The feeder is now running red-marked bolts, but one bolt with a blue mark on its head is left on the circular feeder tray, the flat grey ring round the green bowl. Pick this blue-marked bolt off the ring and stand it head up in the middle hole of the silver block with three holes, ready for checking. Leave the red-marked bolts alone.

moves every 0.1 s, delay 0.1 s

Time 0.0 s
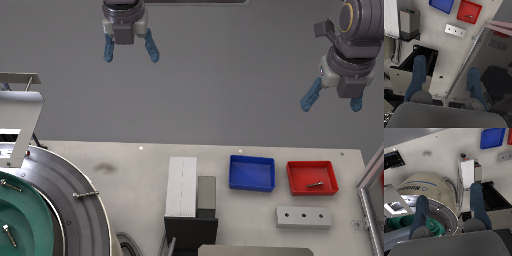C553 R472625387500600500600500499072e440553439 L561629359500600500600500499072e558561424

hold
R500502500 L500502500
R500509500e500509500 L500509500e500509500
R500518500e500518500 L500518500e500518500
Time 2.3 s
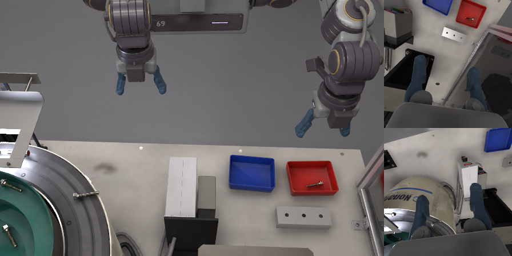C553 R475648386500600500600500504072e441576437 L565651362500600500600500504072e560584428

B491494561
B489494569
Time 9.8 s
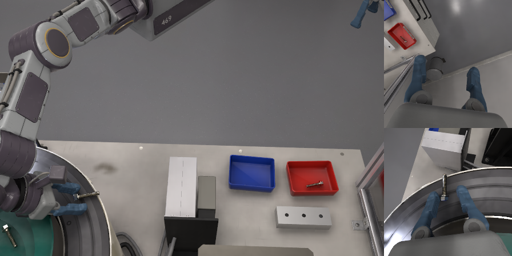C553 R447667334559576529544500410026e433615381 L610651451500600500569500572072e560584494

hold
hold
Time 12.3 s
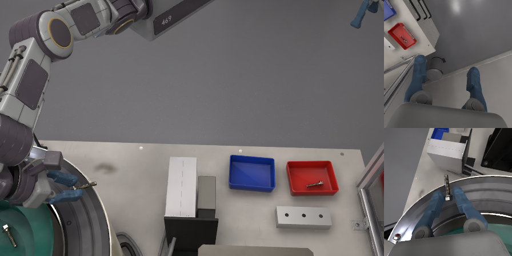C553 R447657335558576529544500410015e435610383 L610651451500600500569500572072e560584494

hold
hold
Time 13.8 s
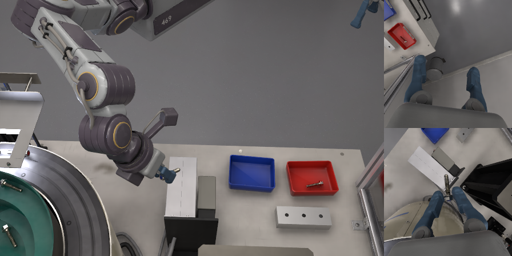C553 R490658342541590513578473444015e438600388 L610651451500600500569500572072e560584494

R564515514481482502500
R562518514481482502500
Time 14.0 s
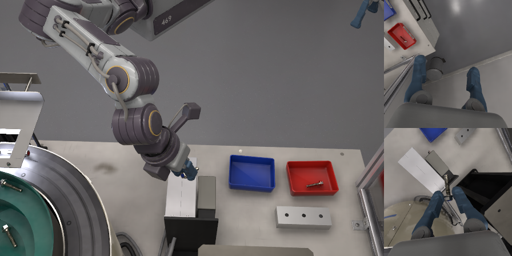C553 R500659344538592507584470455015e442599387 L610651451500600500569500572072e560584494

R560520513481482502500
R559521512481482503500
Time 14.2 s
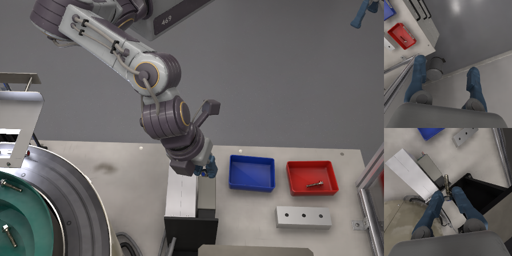C553 R510662346536593502588467466015e447598387 L610651451500600500569500572072e560584494

R558522509481482503500
R557523508480482503500
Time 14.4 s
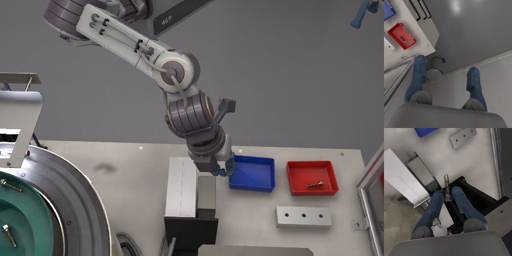C553 R518665348534594496591466478015e453598387 L610651451500600500569500572072e560584494

R555525508480482503500
R554528509480482503500
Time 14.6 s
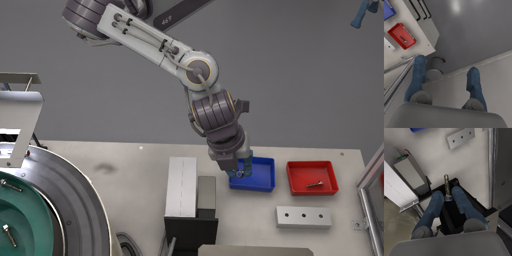C553 R527668349533594489594466490015e461598387 L610651451500600500569500572072e560584494

R553531509481482503500
R552534510481481503500
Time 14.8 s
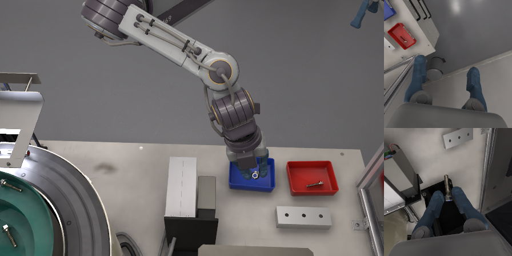C553 R535672350532593483595468502015e469599388 L610651451500600500569500572072e560584494

R550536509481481503500
R546538509480481503500
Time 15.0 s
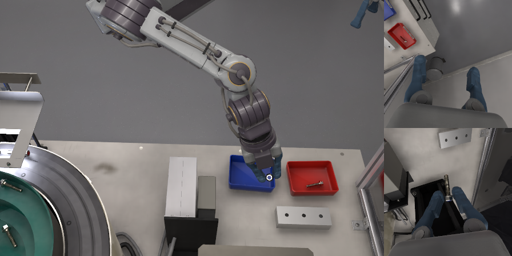C553 R543677351532592477594471514015e477601390 L610651451500600500569500572072e560584494

R543541509480482503500
R540543508480482503500
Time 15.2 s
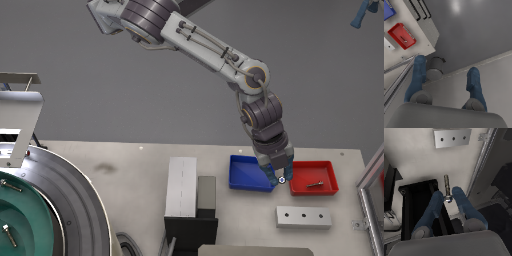C553 R550683353533590471593475527015e484605391 L610651451500600500569500572072e560584494

R537545507480482503500
R535547506480481503500
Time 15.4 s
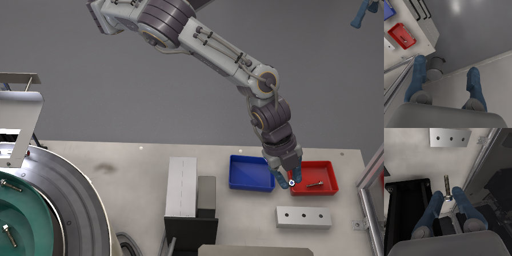C553 R557689354534587465590480538015e491609394 L610651451500600500569500572072e560584494

R533549506480481503500
R530552505481481503500
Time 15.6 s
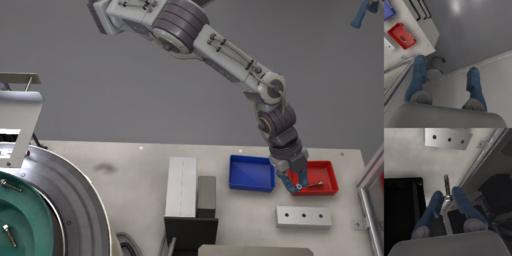C553 R562696355536584459587486548015e497615396 L610651451500600500569500572072e560584494

R526554504481482503500
R522555504484485502500
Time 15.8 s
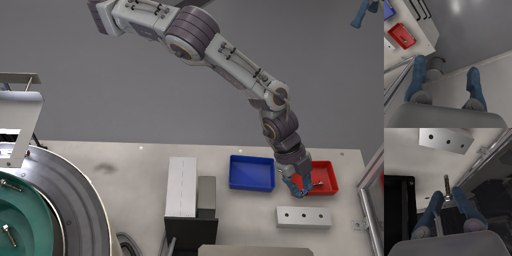C553 R567703355539580455582493557015e502622398 L610651451500600500569500572072e560584494

R518554505488489502500
R513546505492493501500
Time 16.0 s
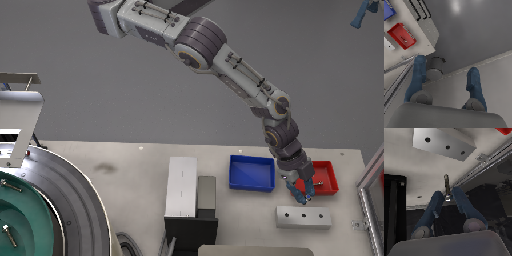C553 R571712356541577451576500565015e506630401 L610651451500600500569500572072e560584494

R509535504
R505522502
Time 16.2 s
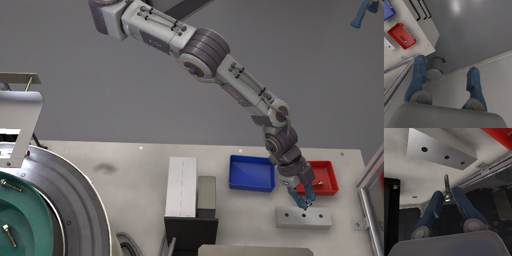C553 R573719356543575449573504568015e508639403 L610651451500600500569500572072e560584494

hold
hold
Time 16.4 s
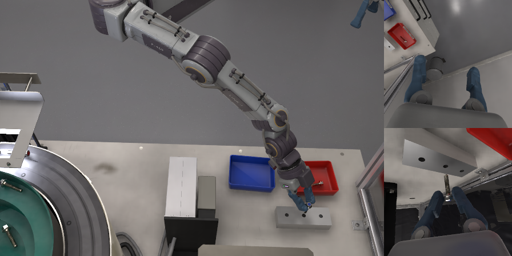C553 R574724357543574449572505569015e508644405 L610651451500600500569500572072e560584494

hold
hold
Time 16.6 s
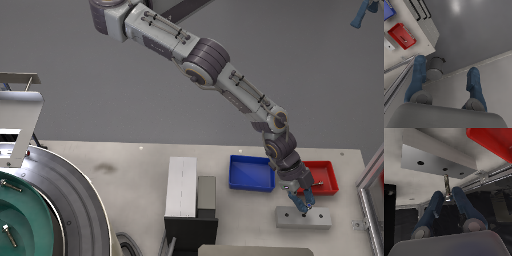C553 R574725357544574449572505569015e508645405 L610651451500600500569500572072e560584494

hold
hold
R501504499
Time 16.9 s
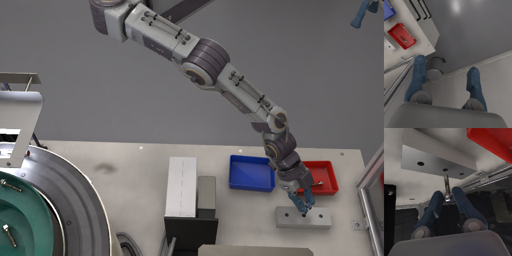C553 R574725357544574449572505569015e508645405 L610651451500600500569500572072e560584494

R501507499
hold
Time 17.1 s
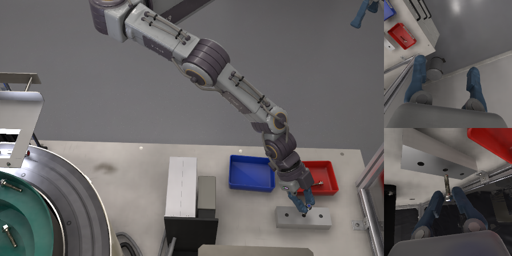C553 R574725357544574449572505569015e508646405 L610651451500600500569500572072e560584494

R501505500
hold
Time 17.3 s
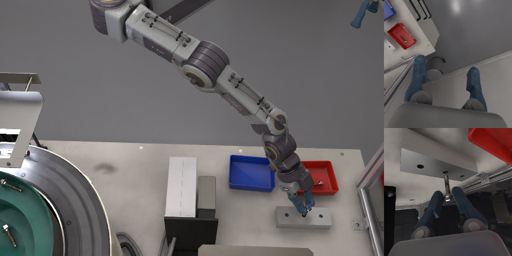C553 R575727357544574449572505569015e508648406 L610651451500600500569500572072e560584494

hold
hold
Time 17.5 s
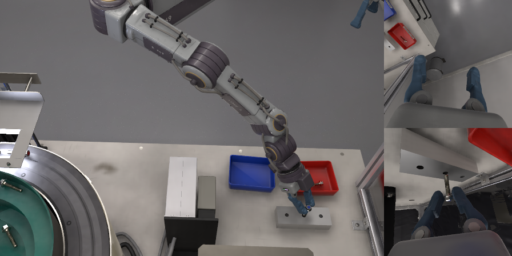C553 R575727357544574449572505569015e508648406 L610651451500600500569500572072e560584494

hold
R499501500
R499502500
R499504500
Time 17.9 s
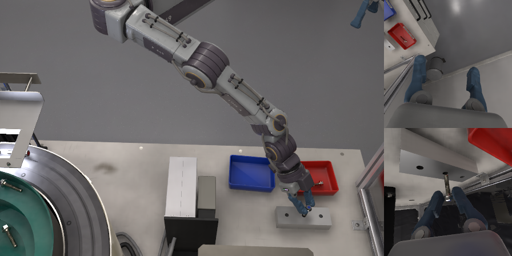C553 R575727357544574449572505569015e508649406 L610651451500600500569500572072e560584494

R500506500
hold
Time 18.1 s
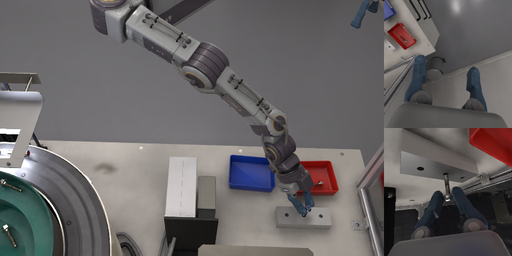C553 R574728357544574449572505569015e508649406 L610651451500600500569500572072e560584494

hold
hold
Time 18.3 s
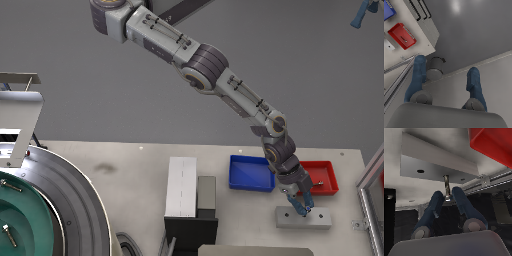C553 R575729357544574449572505569015e508650406 L610651451500600500569500572072e560584494

hold
R500504501
R500508501
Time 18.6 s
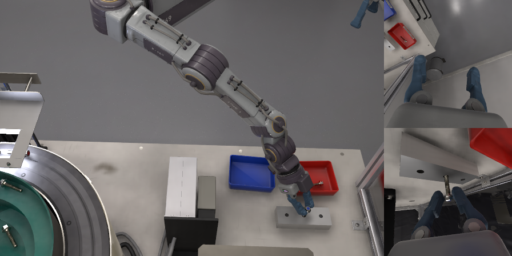C553 R575729357544574449572505569015e508651407 L610651451500600500569500572072e560584494

R500512501
R500513500
